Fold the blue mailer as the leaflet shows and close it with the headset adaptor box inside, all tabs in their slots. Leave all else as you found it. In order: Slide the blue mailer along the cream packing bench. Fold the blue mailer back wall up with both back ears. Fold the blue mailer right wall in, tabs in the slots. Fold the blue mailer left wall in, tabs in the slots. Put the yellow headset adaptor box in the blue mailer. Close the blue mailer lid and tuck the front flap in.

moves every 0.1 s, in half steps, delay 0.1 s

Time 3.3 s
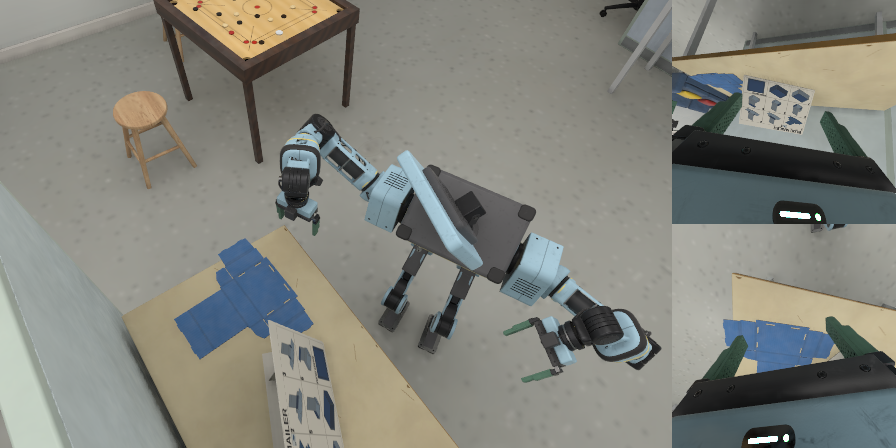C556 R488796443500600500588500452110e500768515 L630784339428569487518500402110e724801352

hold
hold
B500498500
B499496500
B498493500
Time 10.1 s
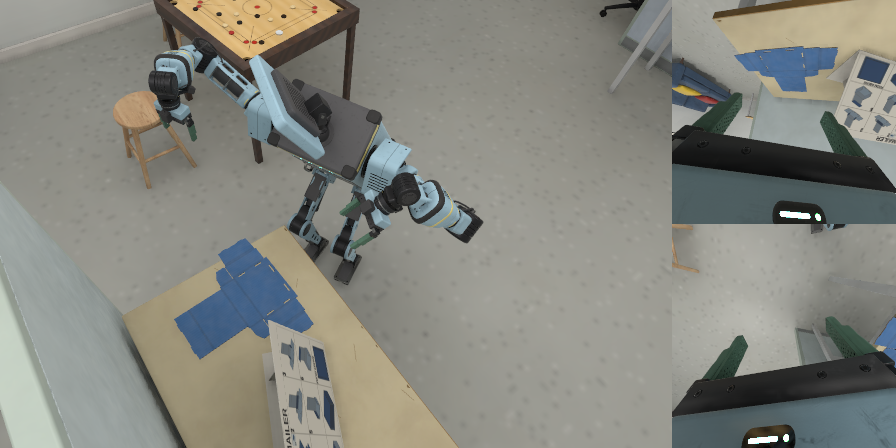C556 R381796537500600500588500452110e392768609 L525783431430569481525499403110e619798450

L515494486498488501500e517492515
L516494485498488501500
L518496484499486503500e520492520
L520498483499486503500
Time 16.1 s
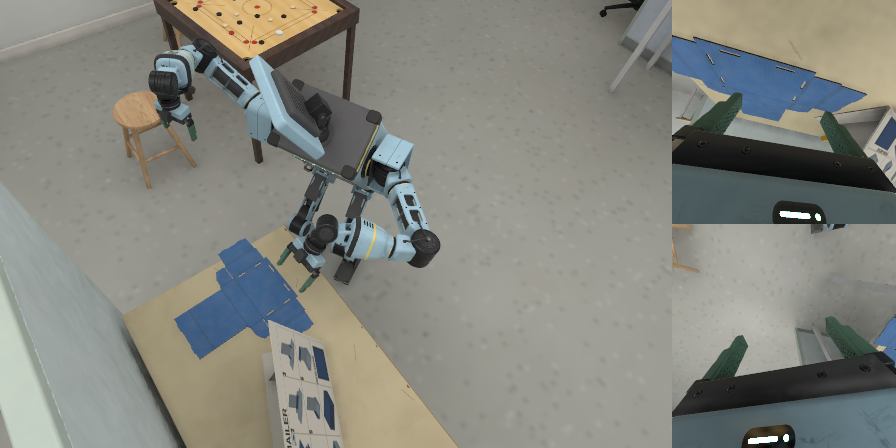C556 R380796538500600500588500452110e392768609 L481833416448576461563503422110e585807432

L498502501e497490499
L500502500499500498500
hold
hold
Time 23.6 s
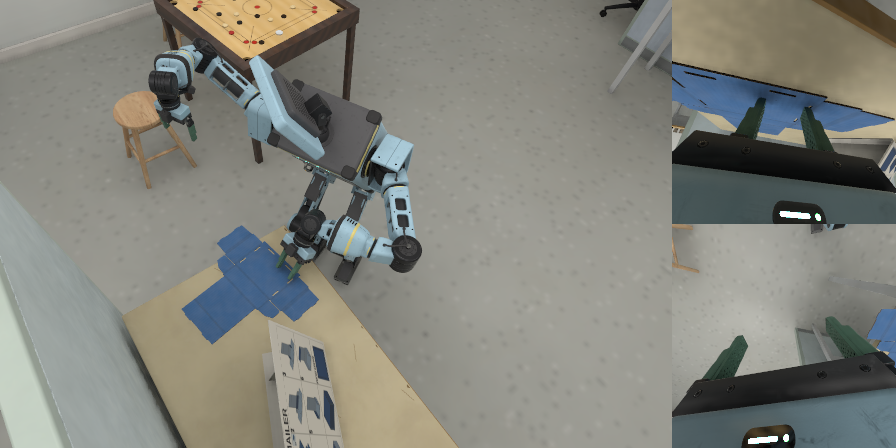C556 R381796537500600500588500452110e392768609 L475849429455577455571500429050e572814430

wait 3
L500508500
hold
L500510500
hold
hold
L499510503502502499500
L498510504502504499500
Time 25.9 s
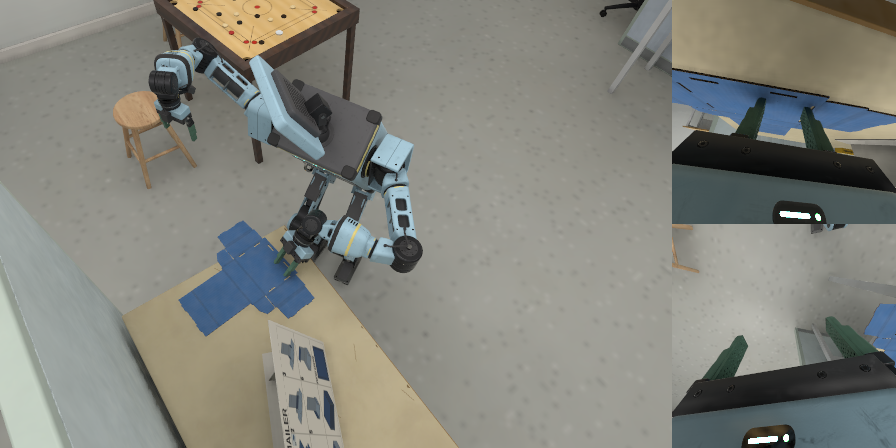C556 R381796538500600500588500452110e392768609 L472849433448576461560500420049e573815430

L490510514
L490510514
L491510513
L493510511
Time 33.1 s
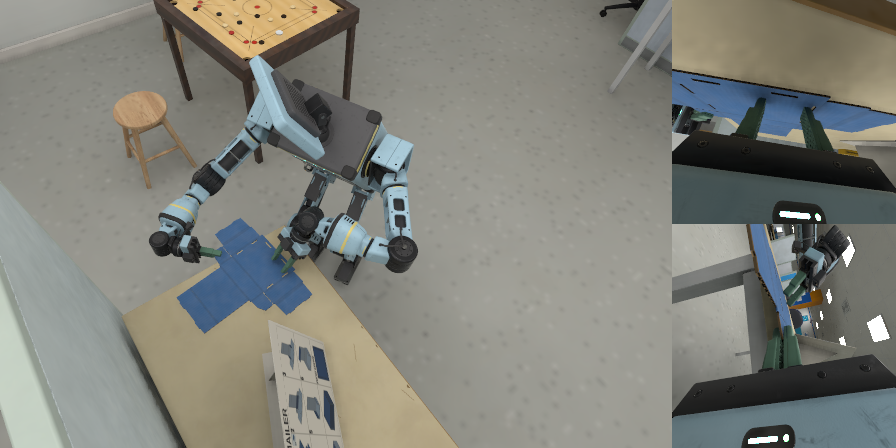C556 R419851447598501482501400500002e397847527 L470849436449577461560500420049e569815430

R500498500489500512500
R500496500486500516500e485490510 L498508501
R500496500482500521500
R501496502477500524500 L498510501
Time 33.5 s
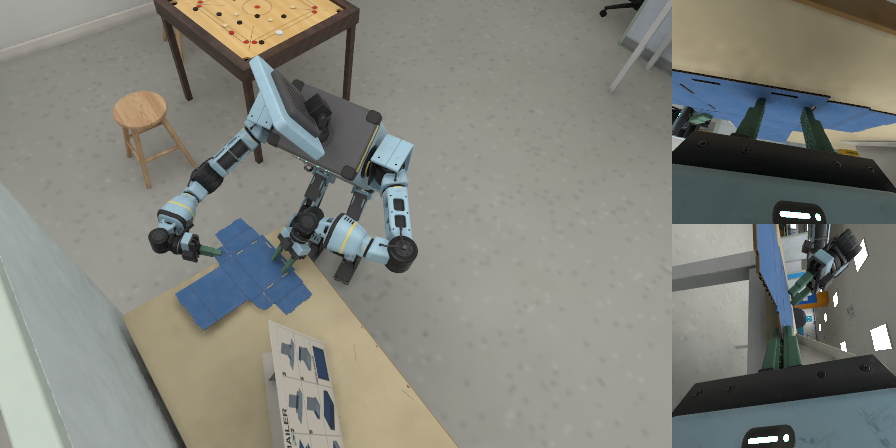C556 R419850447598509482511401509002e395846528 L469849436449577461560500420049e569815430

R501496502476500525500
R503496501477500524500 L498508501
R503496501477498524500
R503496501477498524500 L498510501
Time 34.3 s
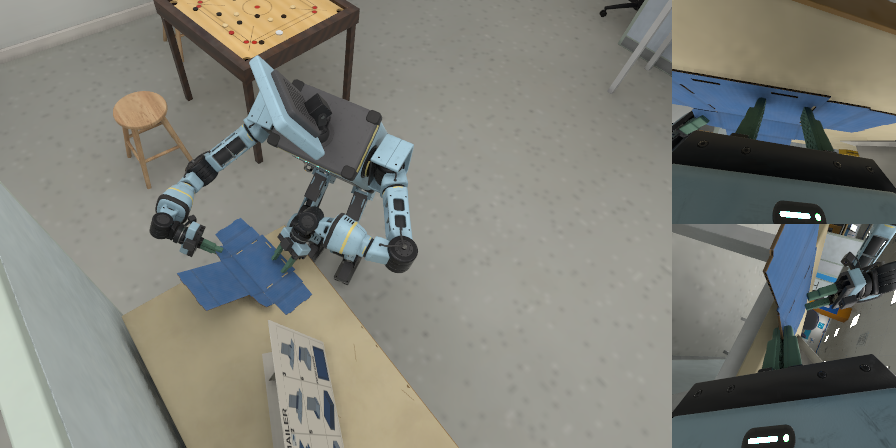C556 R420848448590536474544419540003e389844535 L469849436449577461560500420049e569815430

R503498501477498524500e487492520
R503498501477500524500
R503498501478500526500
R504498502478500526500
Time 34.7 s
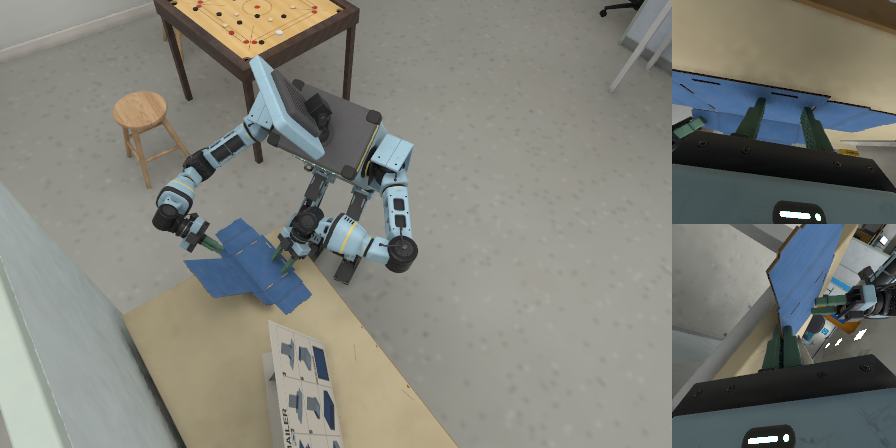C556 R421847448583546467556436552003e387843539 L469849436449577461560500420049e569815430

R504500502477500524500
R503500501477500524500
R503500501477500524500
R503500501476500525500
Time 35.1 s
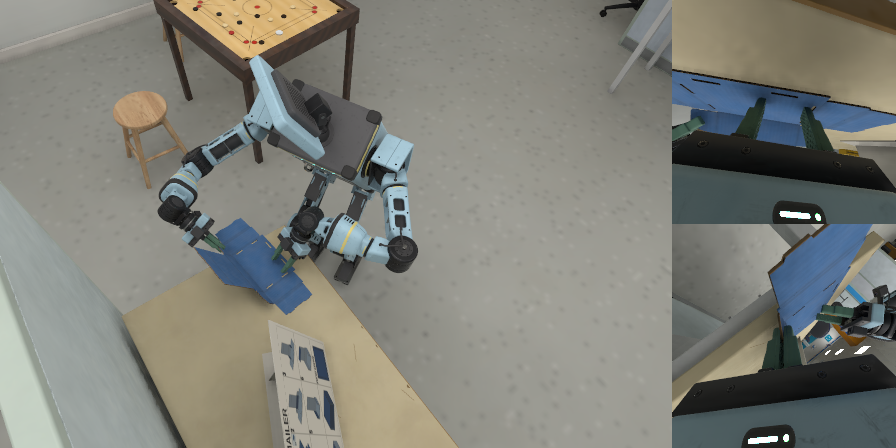C556 R422846449574554459566456561003e384842543 L469849436449577461560500420049e569815430

R504502502477500524500
R504502502477500524500
R503502501477500524500
R503502501477500524500
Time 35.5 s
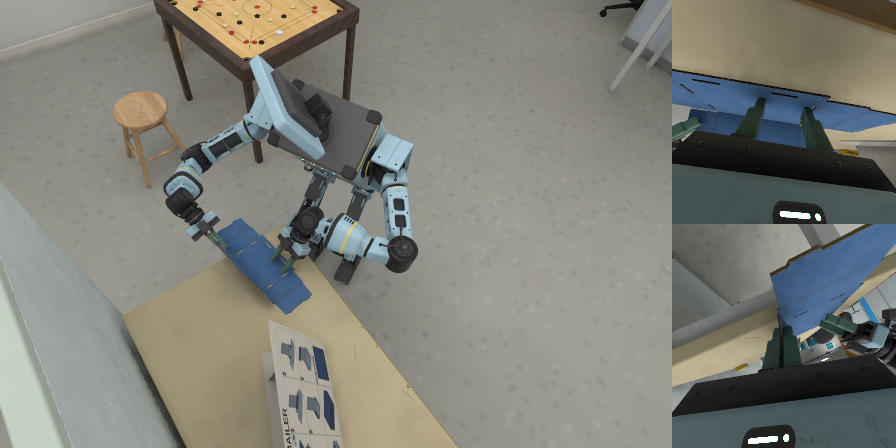C556 R423845450563559450572479566003e383842548 L469849436449577461560500420049e569815430

R503504501481500522500e492496524
R502504499483500518500
R499504498489500509500
hold
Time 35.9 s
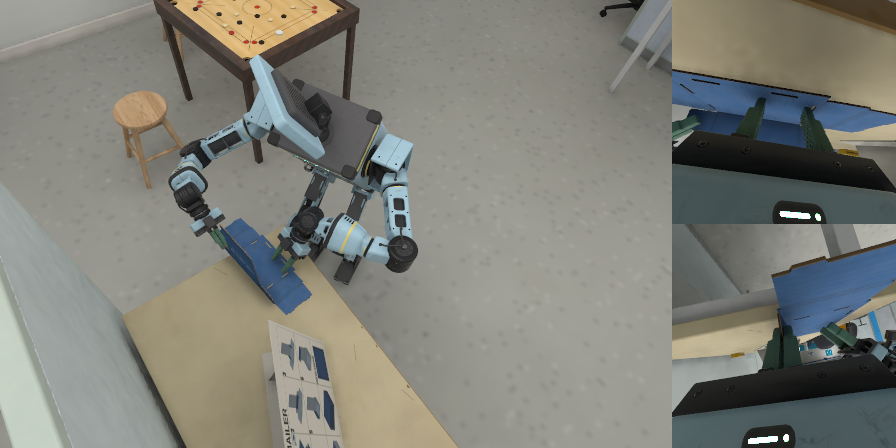C556 R423845451555561442573499568002e381842552 L469849436449577461560500420049e569815430

R498504497498502501500
hold
hold
R499502498493500507500
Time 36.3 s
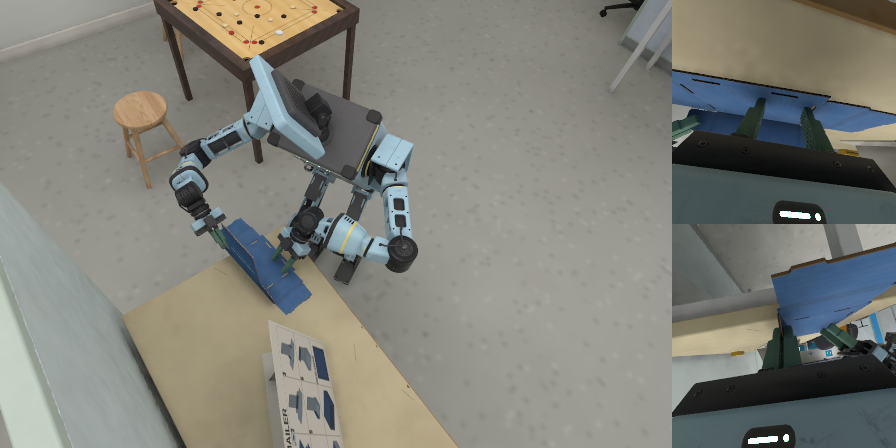C556 R423845451554561442573500568002e381842552 L469849436449577461560500420049e569815430

R500502500485500514500
R501502502481502519500
R502502503478502521500
R502502503477500524500
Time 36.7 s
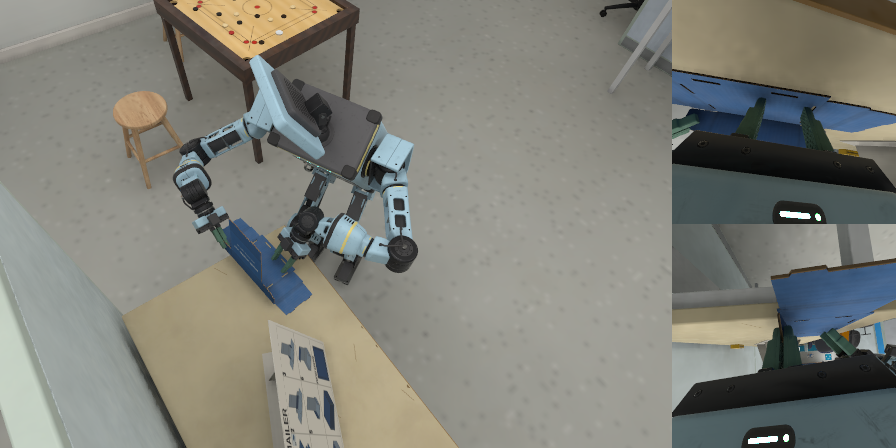C556 R424845451547560435573515567002e381842555 L469849436449577461560500420049e569815430

R501504502477498524500
R501504502477500524500
R501504502477500524500
R501504502481500519500
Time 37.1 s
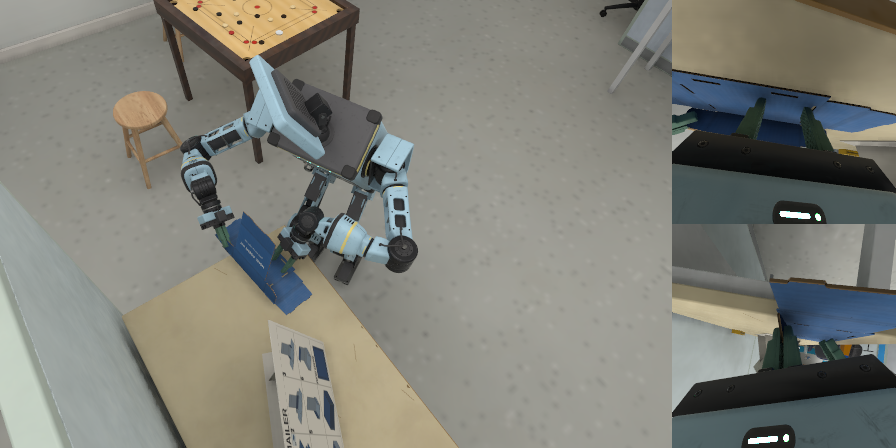C556 R425845452537556426568539563002e380843559 L469849436449577461560500420049e569815430

R500504500485500514500
hold
hold
R497502499498500501500
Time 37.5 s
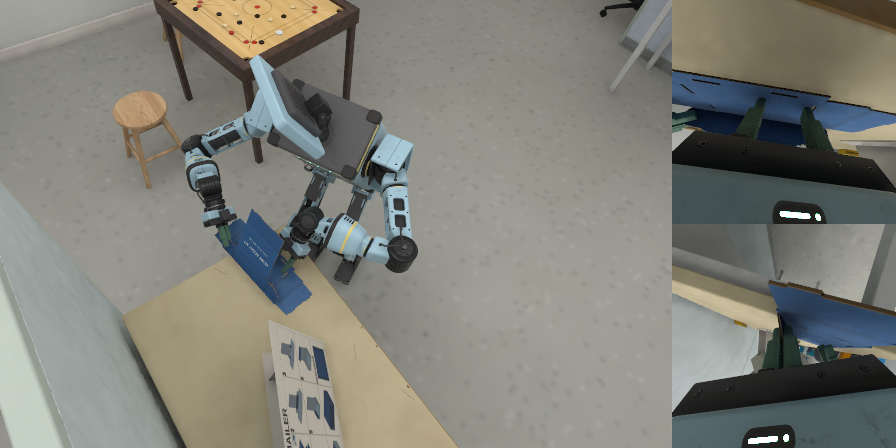C556 R426846452532553421564549559002e380844562 L469849436449577461560500420049e569815430

hold
hold
R496502498506500494500
R495500496511500488500
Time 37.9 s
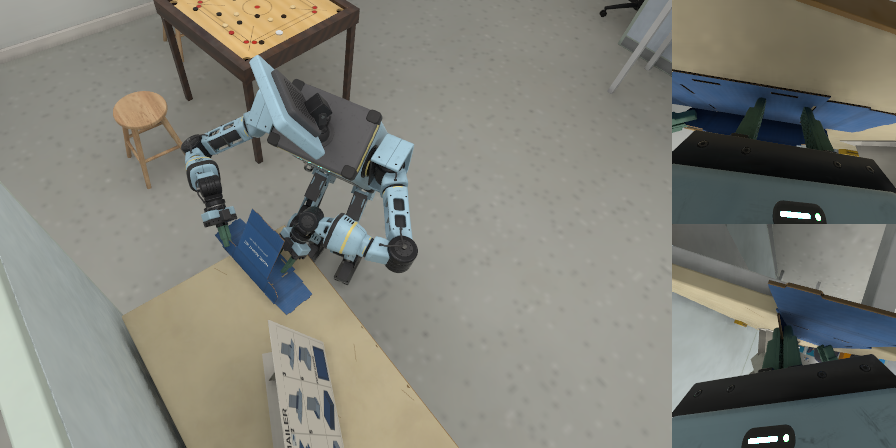C556 R426846452532553421564550559002e380844562 L469849436449577461560500420049e569815430

R494500494517500482500
R494500494519500478500
R494500494521502477500
R493500497518502479500
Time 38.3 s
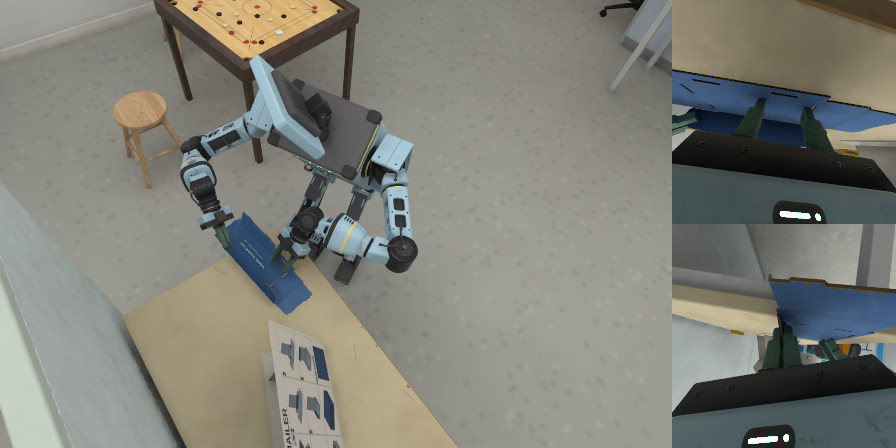C556 R425845452540557429569532565002e380843559 L469849436449576461560500420049e569815430

R496502498511500488500
hold
hold
hold
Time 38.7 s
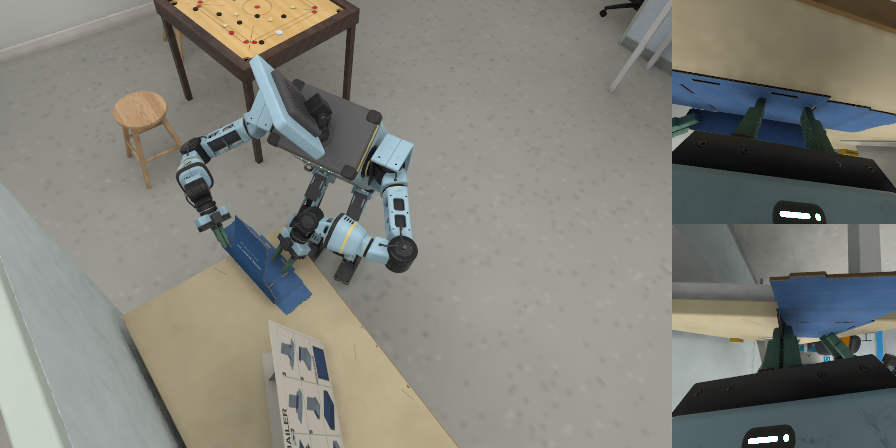C556 R424845451545559433571522567002e380843557 L469849436449577461560500420049e569815430

R496502498504502495500
R496502498510502489500
R495502496515500483500
R495502496517500482500
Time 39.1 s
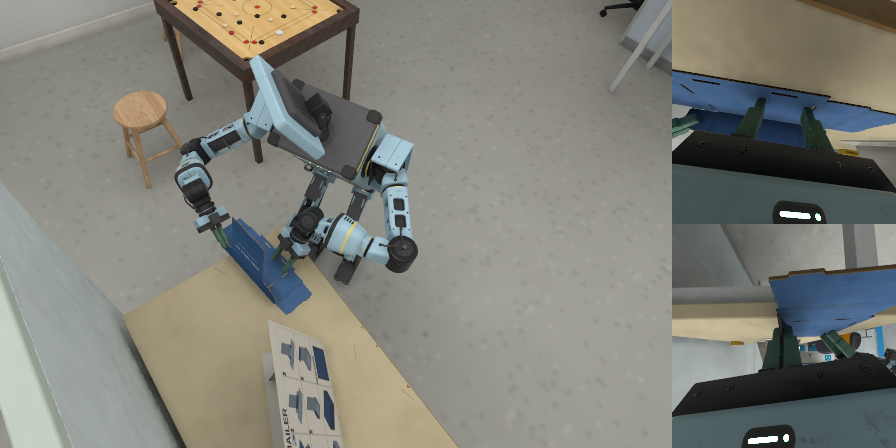C556 R424845451548560435573515567002e381843556 L469849436449576461560500420049e569815430

R495502496514500484500
R496502498511502488500
hold
R499502498502500499500
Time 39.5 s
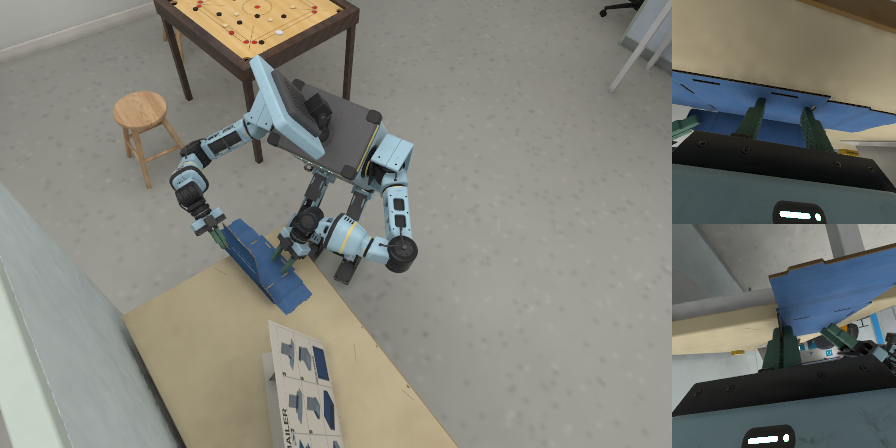C556 R423845451554560441574500568002e381842553 L469849436449577461560500420049e569815430

hold
hold
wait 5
R500502500493500507500
R501502502486500516500
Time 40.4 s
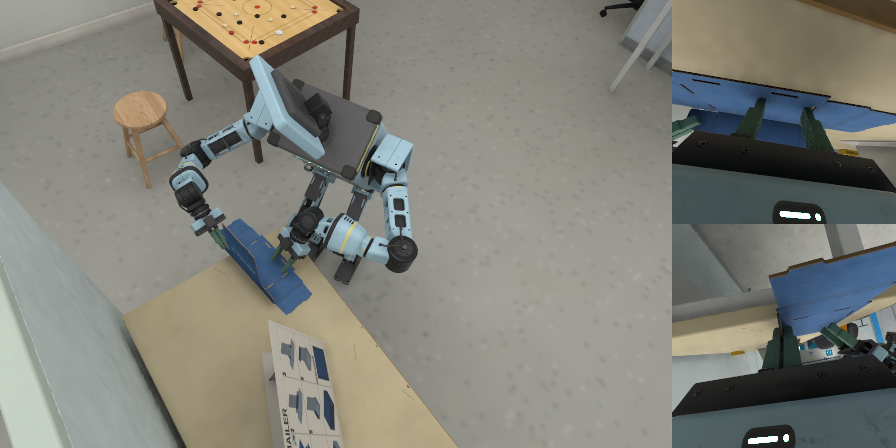C556 R423845451554560441573500568002e381842552 L469849436449577461560500420049e569815430

R502504503481500522500
R502504503478500526500e493498526
R502504503475500528500
R502504503475500528500
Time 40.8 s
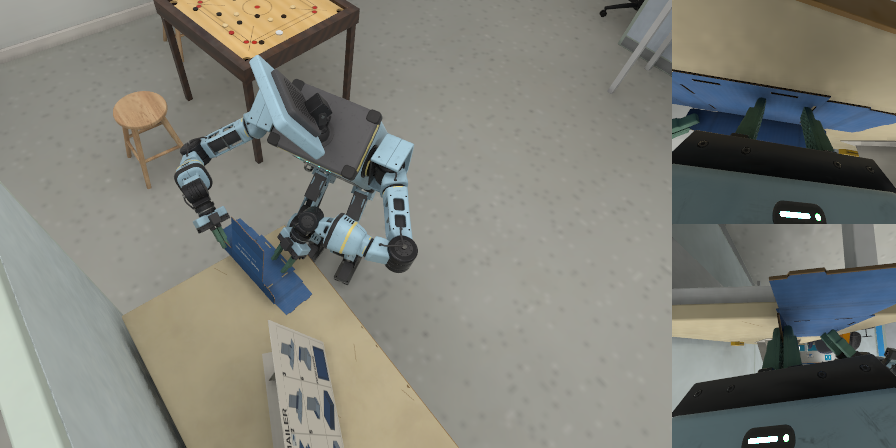C556 R424845451546559433572519567002e380842556 L469849436449576461560500420049e569815430

R502506503475500528500
R502506503475500528500
R502506503475500528500
R502506503475500528500
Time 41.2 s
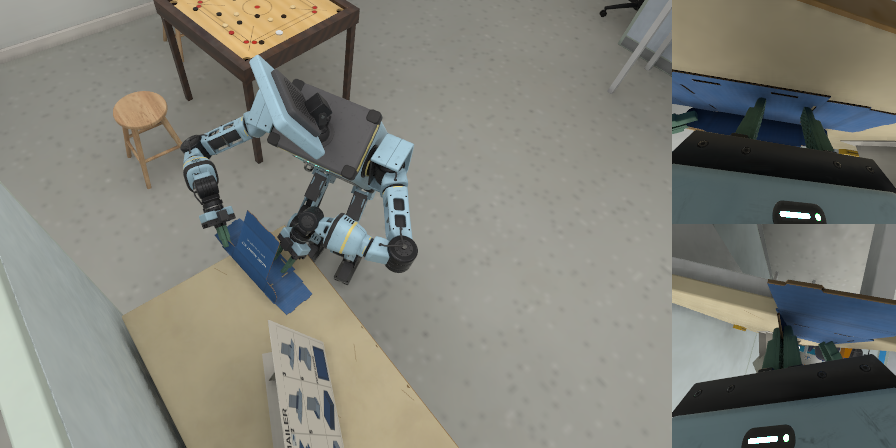C556 R425846452534553423566546560002e380844562 L469849436448576461560500420049e569815430

R501508502475498528500
R499506503478498526500
R499506503481500522500
R498504501483500518500
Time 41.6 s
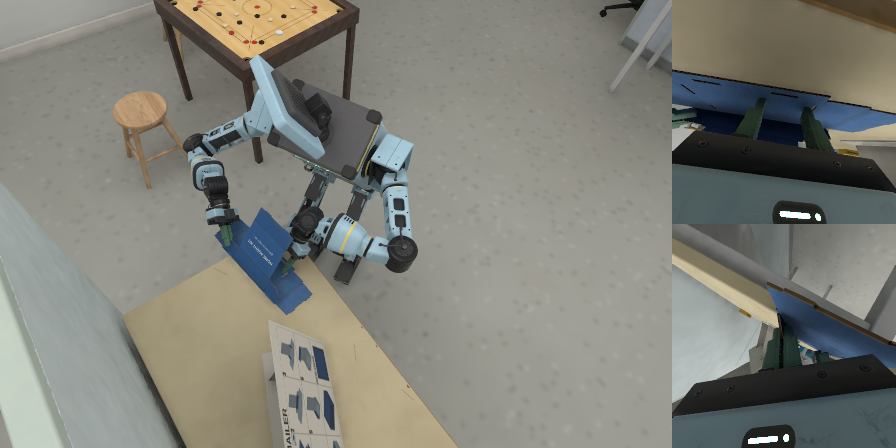C556 R426846453524544414554567550002e381847566 L469849436448576461560500420050e569815430

R498504501488500515500
R498504501492500510500
hold
R500504500498500504500
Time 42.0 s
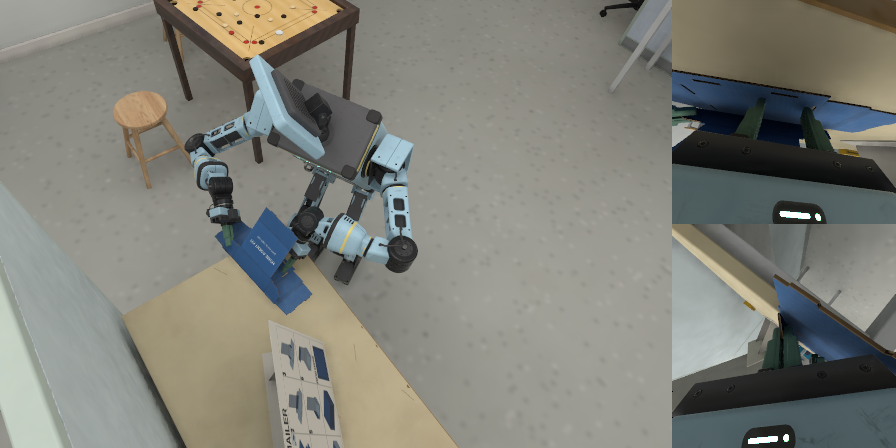C556 R427847453520539410547576544003e382849568 L469849436448576461560500420050e569815430

hold
hold
hold
R497504499503500498500
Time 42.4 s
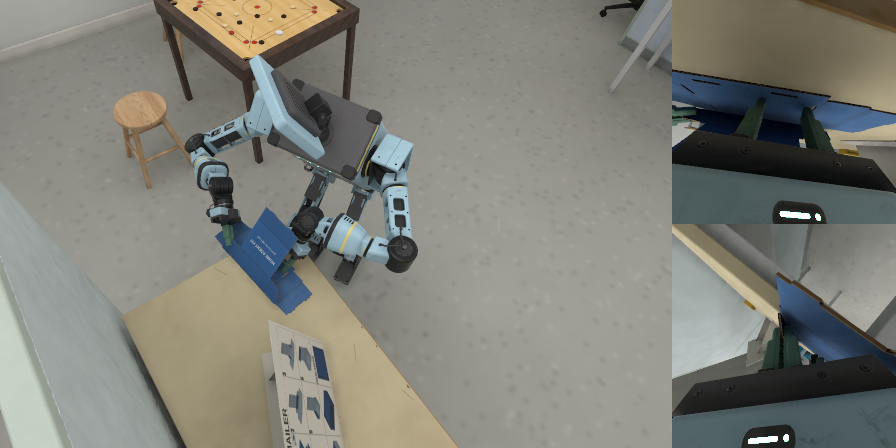C556 R427847453520539410547577543003e382849568 L469849436448576461560500420050e569815430

R497502499507500493500
R496500498514500484500
R495500496519500478500
R494498494523500476500
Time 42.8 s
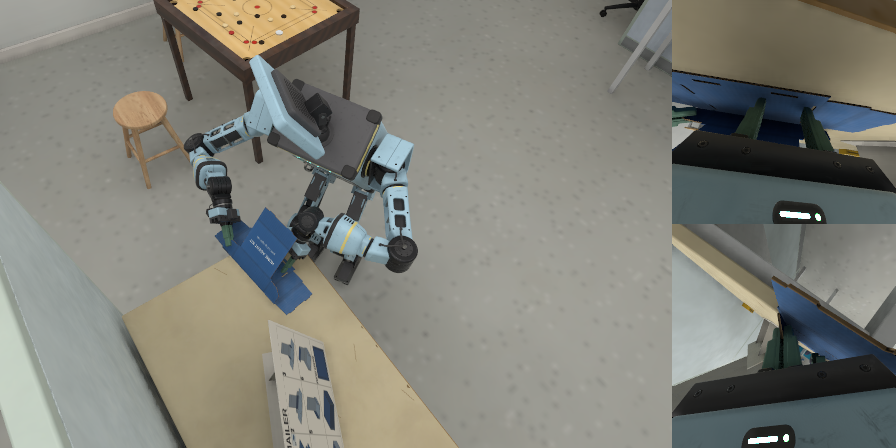C556 R426847453523542412551571548003e381847567 L469849436448576461560500420050e569815430

R494498494523502473500
R492500495525502472500
R492500495525502472500
R494500494526500474500
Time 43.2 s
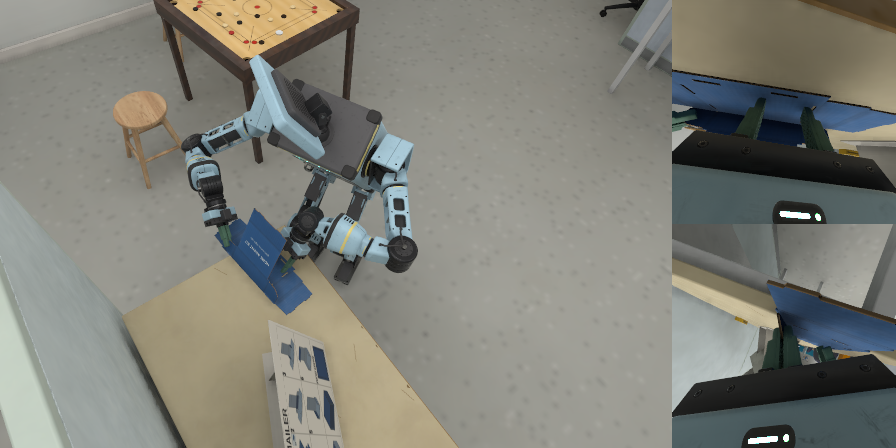C556 R426846452532552421563551559002e380844563 L469849436448576461560500420050e569815430

R494502494526500474500
R494502494526502474500
R494502494526502474500
R494502494524500475500
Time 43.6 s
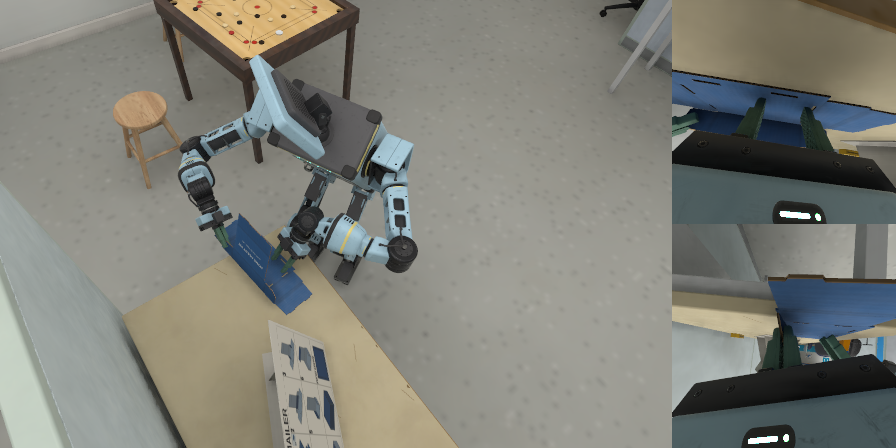C556 R424845451543558431571525566002e380842558 L469849436448576461560500420050e569815430

R495502496522500479500
R496502498516500485500
R496504498511500488500
hold
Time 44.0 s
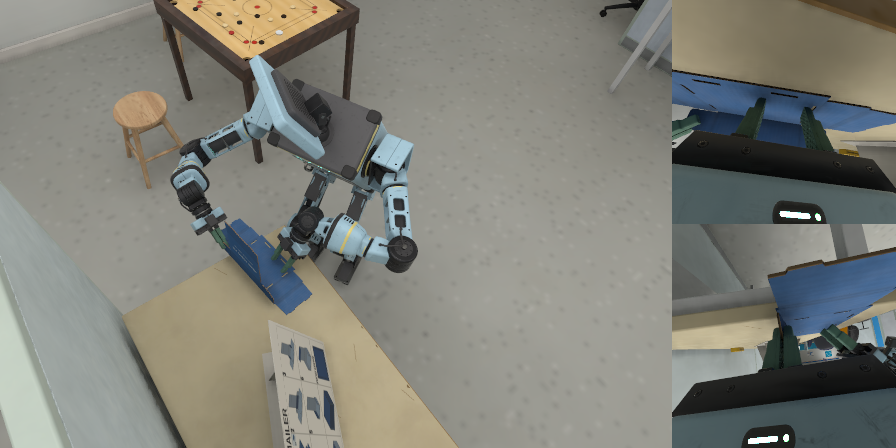C556 R423845451553560440573504568002e381842553 L469849436448576461560500420050e569815430

hold
R500504500
hold
R500502500500500500515
R502502506500500500514
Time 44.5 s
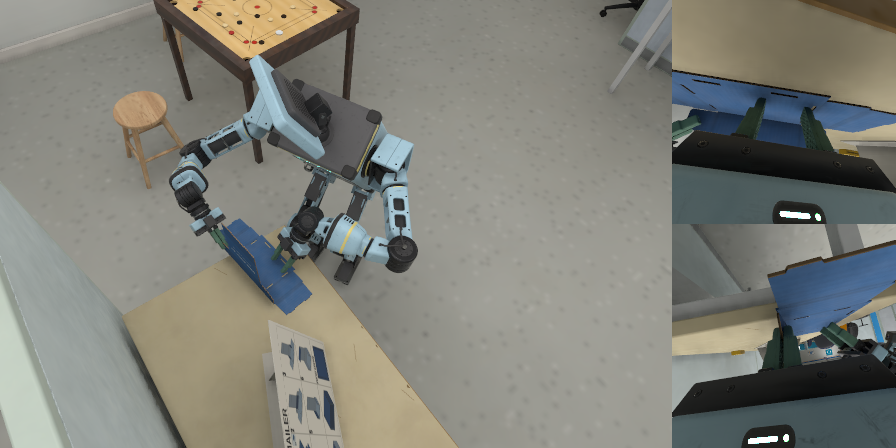C556 R423845450554560441573500568002e381842553 L469849436448576461560500420050e569815430

R504498514500500500526
R504496521e491492520 L501508502
R506498525500500500521
R513500525 L501510502
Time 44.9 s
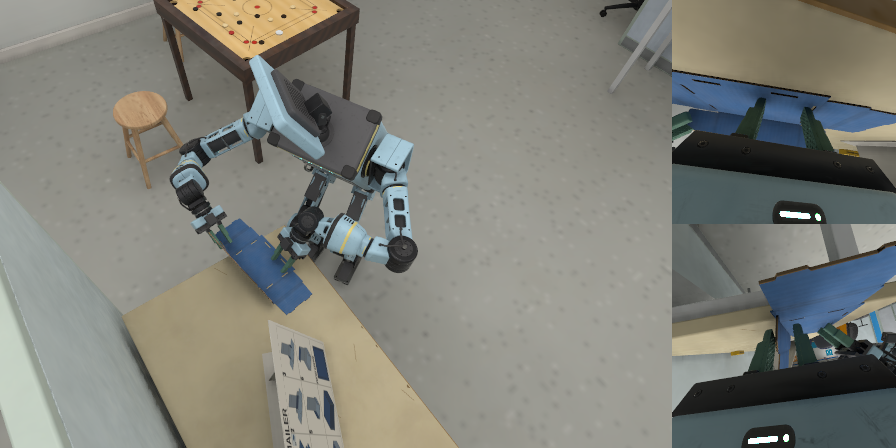C556 R424845453554560441573500568033e380841555 L469849436448577461560500420050e569815430

R518500521
R521500515
R523500509
R523500507
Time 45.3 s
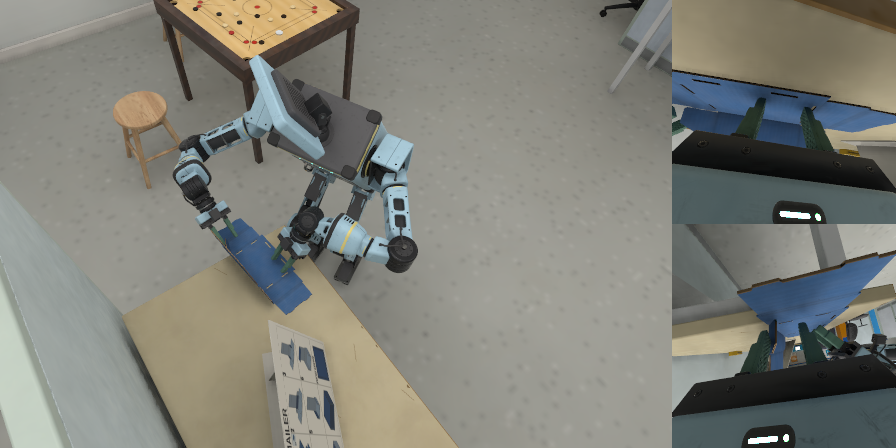C556 R427845458554560441574500568040e379841559 L469849436448576462559500420050e569815430

R522500505
R522500500
R521500496
R524500497
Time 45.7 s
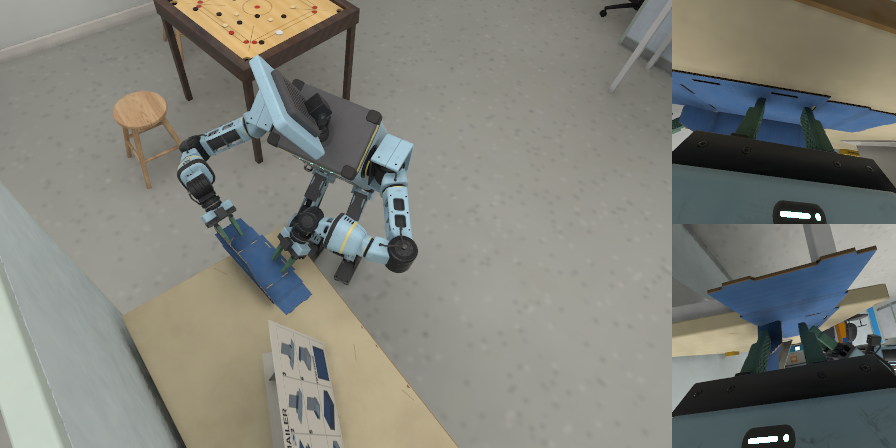C556 R432844459554560441574500568040e380842558 L469849436448576462559500420050e569815430

R526500496
R525500491
R526500488
R523500488
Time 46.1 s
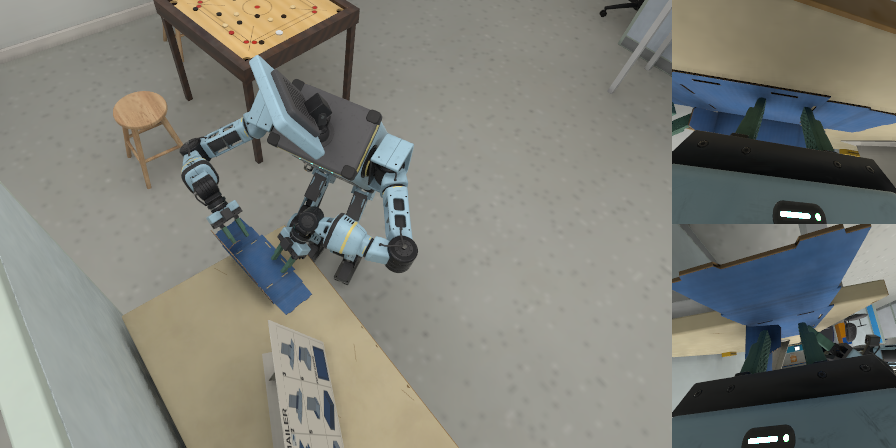C556 R437844458554560441574500568040e381842555 L469849436448576462559500420050e569815430

R520500487
R516502485
R513502483
R509502480
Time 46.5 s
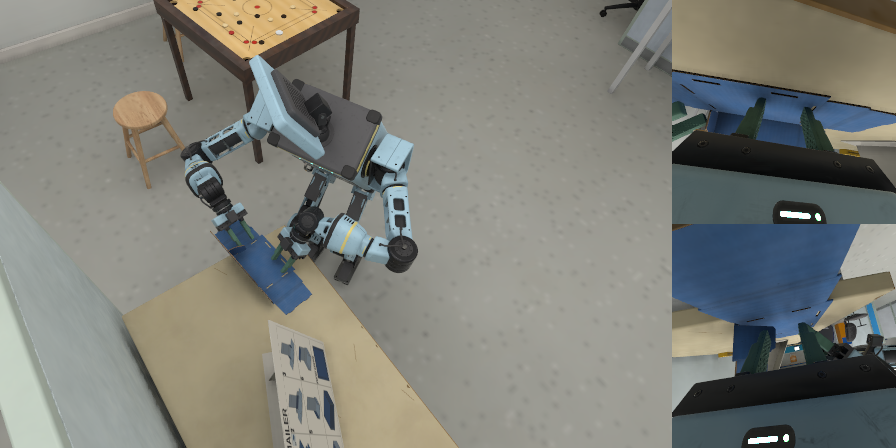C556 R442844455554560441573500568040e382843551 L469849436448576462559500420050e569815430

R503502479
R500502481
R500500486
R500500488
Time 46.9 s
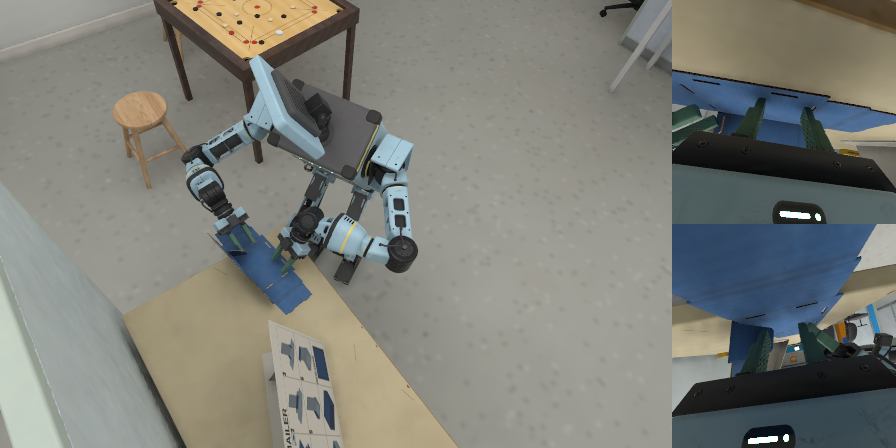C556 R443845451554560441573500568040e384844547 L469849436448576462559500420050e569815430

R498502489
hold
hold
hold
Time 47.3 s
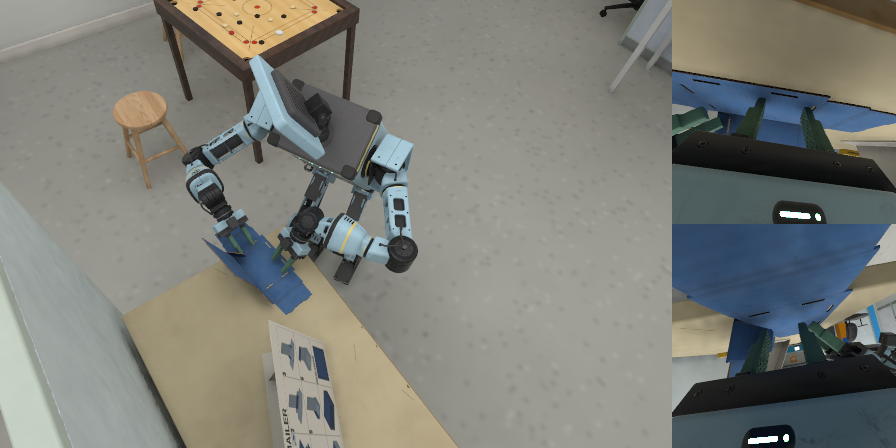C556 R443845449554560441573500568040e384844545 L469849436448576462559500420050e569815430

R498502494
R496504490
R495504489
R494504490
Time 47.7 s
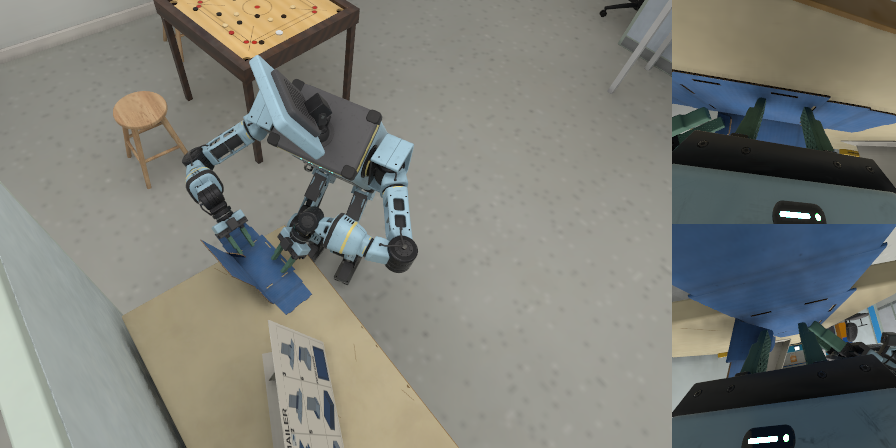C556 R442845448554560441573500568040e385844545 L469849436448576462559500420050e569815430

hold
R498502497
hold
R499500498
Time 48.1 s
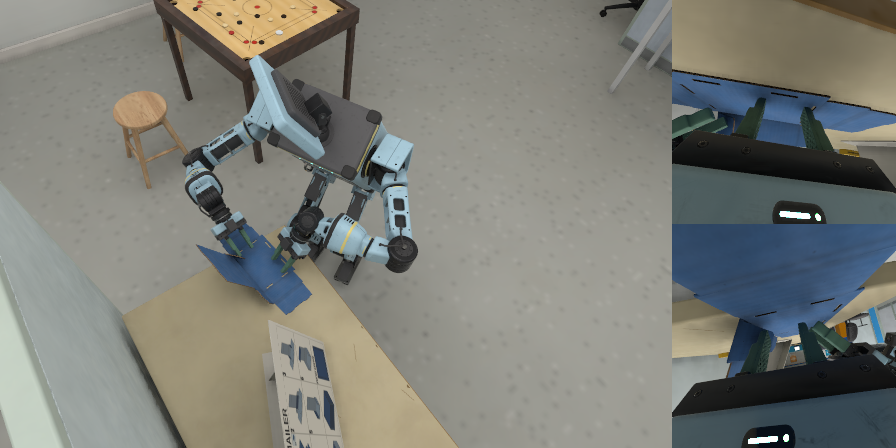C556 R441845447554560441573500568040e385844544 L469849436448576462560500420050e569815430

R499500498
hold
hold
hold
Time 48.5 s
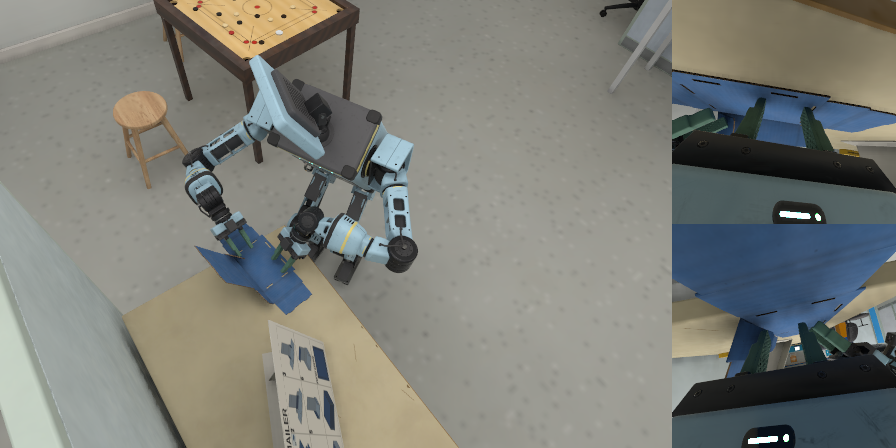C556 R441845447554560441573500568040e385844544 L469849436448576462560500420050e569815430

R500500507
R499498517
R494498525
R490496530
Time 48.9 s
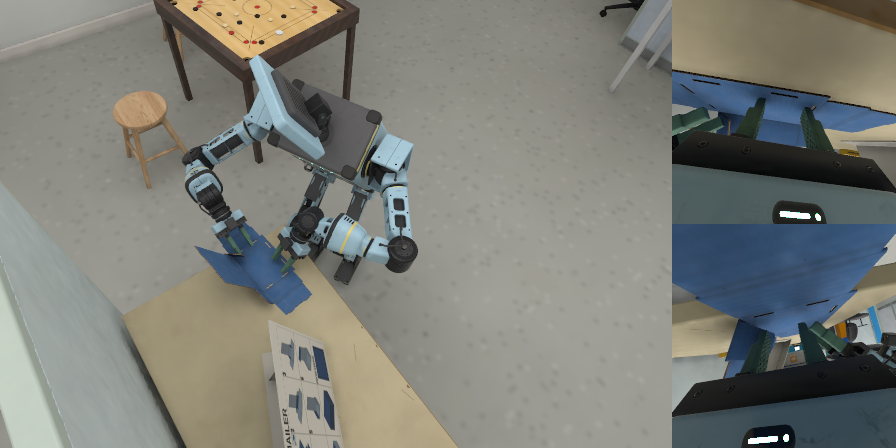C556 R441845449554560441573500568040e384844546 L469849436448576462560500420050e569815430

R486496530
R483496530e483488532
R480496529
R479496530
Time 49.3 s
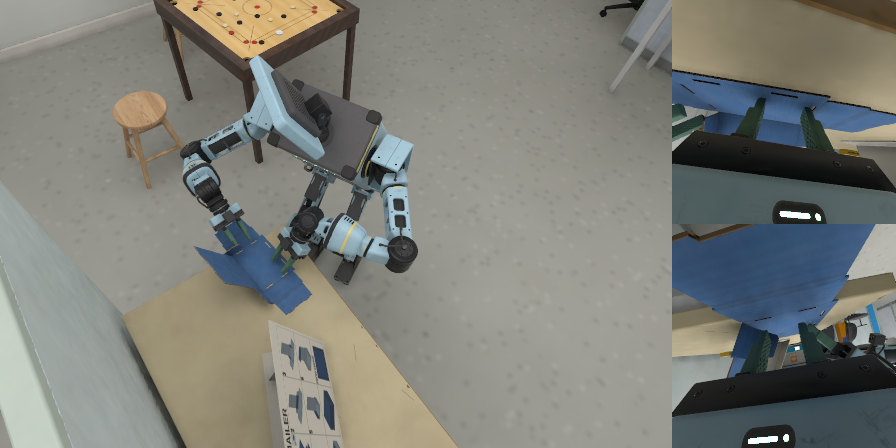C556 R438844456554560441574500568040e381843552 L469849436448576462560500420050e569815430

R478496528
R479496527 L500508500
R483498522
R486498516 L500510500
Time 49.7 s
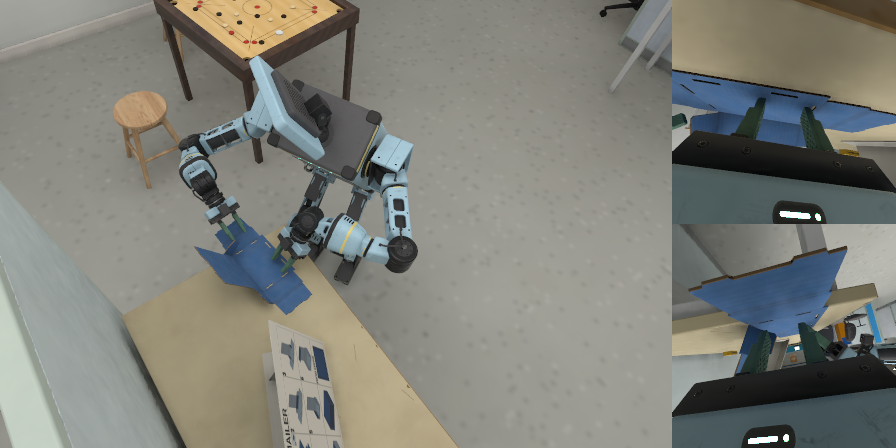C556 R434843462554560441574500568040e379841560 L469849436448577462560500420050e569815430

hold
R497500502
R500502500
hold
hold
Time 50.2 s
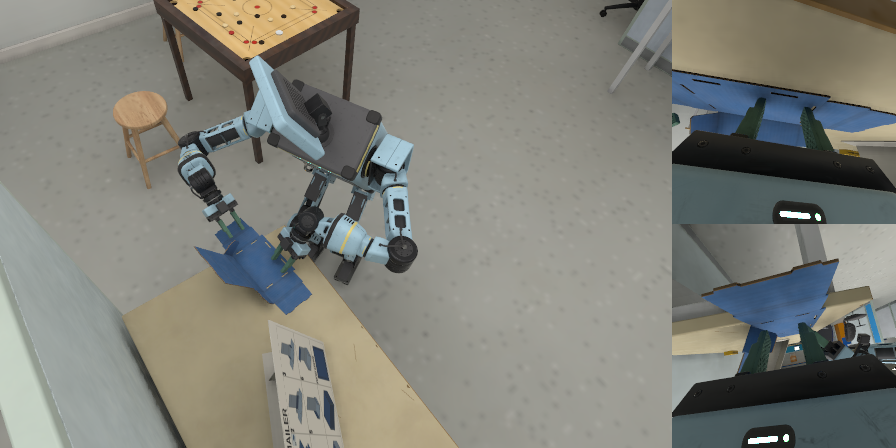C556 R432843464554560441573500568040e378840563 L469849436448577462560500420050e569815430

hold
L502510503
L506510506
L513510509
L516510511
L517510513
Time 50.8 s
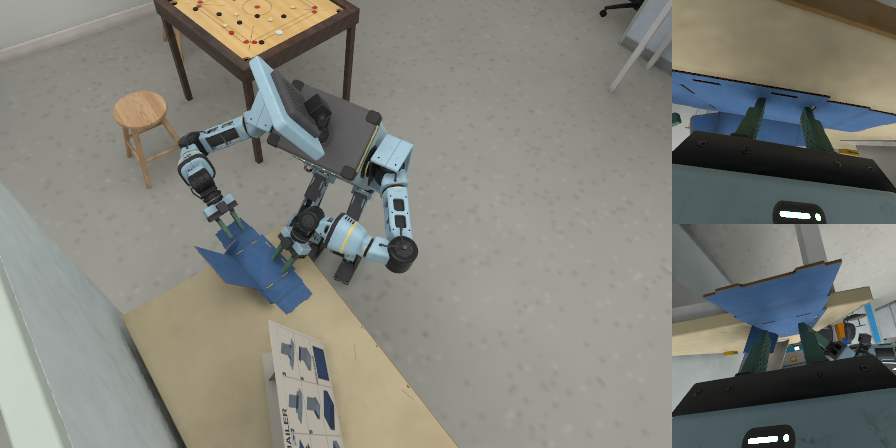C556 R432843464554560441573500568040e378840563 L470849437448576461560500420050e570815430

L520510513
L520508513
L520510513
L520510513
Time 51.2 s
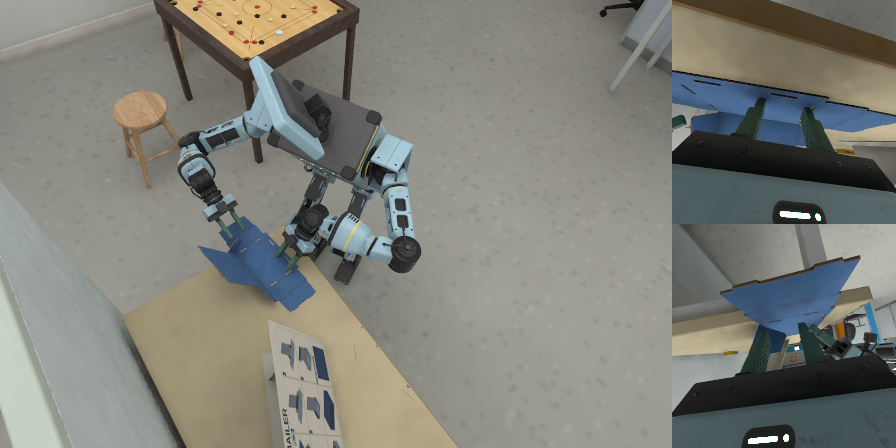C556 R432843464554560441573500568040e378840563 L473849439448576461560500420050e572815430

L520510513
L517510513
L514508510
L510508508
